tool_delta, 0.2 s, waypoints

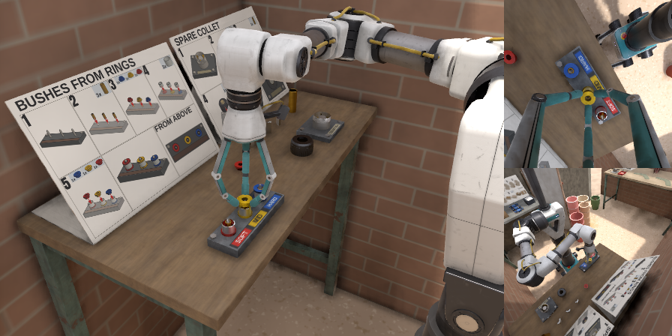R -13 512 687, 0 100 0, -4 0 -100, 26, tips 0 -19 199, 16 10 200, -17 10 200. Base. Camera 573, 0 54 84, 100 0 0

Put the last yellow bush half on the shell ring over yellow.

R500500502500500500485t500504499i494496498m506497498 B500500500
